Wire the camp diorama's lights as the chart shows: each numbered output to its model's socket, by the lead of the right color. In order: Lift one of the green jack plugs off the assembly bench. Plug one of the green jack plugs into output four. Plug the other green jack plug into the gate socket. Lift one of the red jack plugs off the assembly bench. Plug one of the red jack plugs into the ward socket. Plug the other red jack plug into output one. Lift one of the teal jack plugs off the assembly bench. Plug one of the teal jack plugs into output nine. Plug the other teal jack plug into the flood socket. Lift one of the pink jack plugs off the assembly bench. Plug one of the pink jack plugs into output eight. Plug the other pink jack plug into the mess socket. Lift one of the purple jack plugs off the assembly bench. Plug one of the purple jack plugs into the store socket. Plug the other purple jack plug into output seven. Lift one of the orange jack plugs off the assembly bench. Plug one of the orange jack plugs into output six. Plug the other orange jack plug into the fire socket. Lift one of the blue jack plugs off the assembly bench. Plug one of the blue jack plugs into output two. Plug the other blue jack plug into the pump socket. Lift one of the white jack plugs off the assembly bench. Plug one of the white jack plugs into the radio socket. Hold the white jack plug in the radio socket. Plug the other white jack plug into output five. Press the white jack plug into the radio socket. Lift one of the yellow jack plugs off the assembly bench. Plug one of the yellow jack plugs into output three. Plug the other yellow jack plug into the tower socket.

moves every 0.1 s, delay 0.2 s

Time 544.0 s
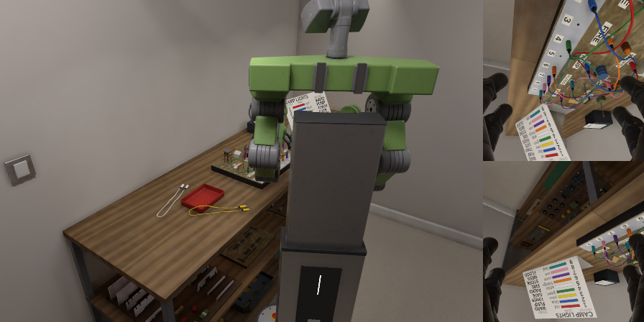C528 R614675626495582557400500491126t519426646i518574647m482574646r482426647e624666527 L544678637507586551403494524110t519563647i518437647m482437647r482562647e528661538

L450511507493497504500t500495500i500511500m500511500r500489500
L449511504494497503500t500493499i500511497m500511497r500489497
L449511501494498502500t500492499i500511493m500512493r500489493
L449511498494498501500t500491500i500508493m500507495r500492493
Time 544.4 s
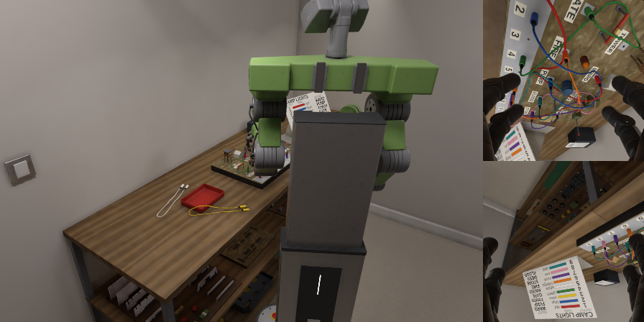C528 R614675626495582557400500491126t519426646i518574647m482574646r482426647e624666527 L522684643499591542403489522090t519556647i518450647m482450647r482550647e525659546

L450510495495498499500t500491497i500505493m500505493r500495493
L450510491496498498500t500491494
L450510489497498498500t500492491
L451511487498498497500t500498502i500505498m500505498r500495498
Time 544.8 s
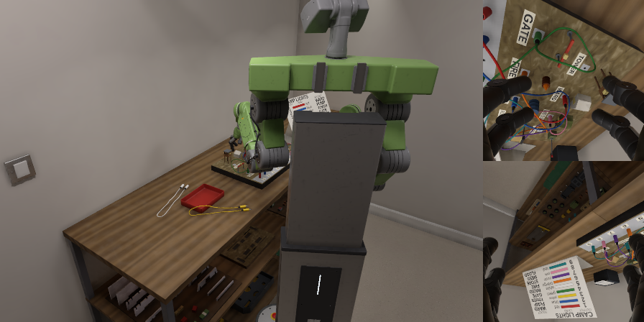C528 R614675626495582557400500491126t519426646i518574647m482574646r482426647e624666527 L500689642498594534402491520067t519545646i518462640m482461641r482538640e520658551

L452511485499498497500t500503504i500500499m500500499r500500499
L452511484499497496500t500499497i500499500m500499500r500501500
L453511482500497496500t500499496i500497501m500497501r500503501
L453510481501498497500t500498495i500499501m500499501r500501501
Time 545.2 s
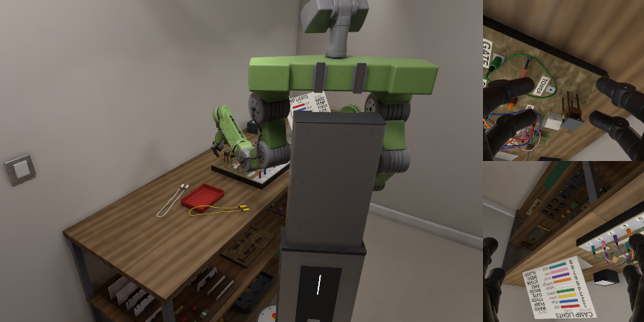C528 R614675626495582557400500491126t519426646i518574647m482574646r482426647e624666527 L482694638502595531402496518059t519539642i518465637m482465637r482535637e513658553

L453510480502498498500t500499497
L453511479503497498500t500498498
L455512478503497499500
L456512477503498500500
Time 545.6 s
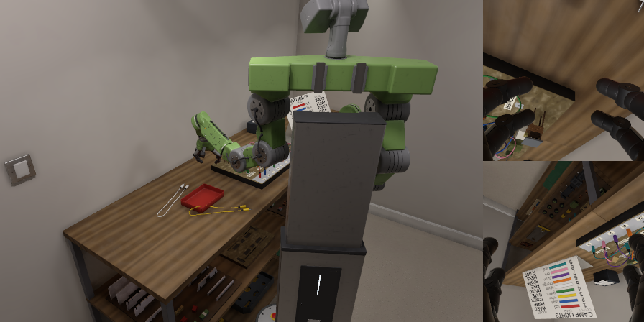C528 R614675626495582557400500491126t519426646i518574647m482574646r482426647e624666527 L458699629508595532401503515059t518538639i518463637m482463638r482537638e504657553

L457512475503498501500
L458513474503498502500
L458513473503498503500
L459512472502498504500
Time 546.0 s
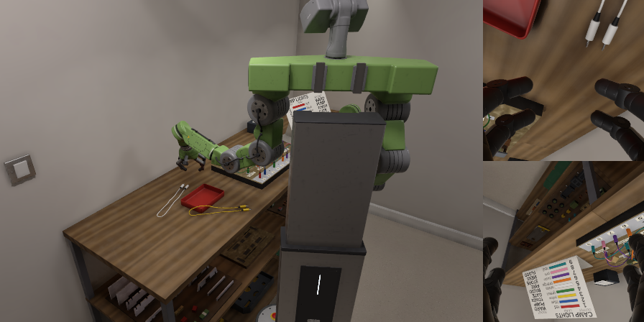C528 R614675626495582557400500491126t519426646i518574647m482574646r482426647e624666527 L439705619509593536401504512058t518537638i518463638m482463638r482537638e495657551

L472508479
L489503490
hold
hold
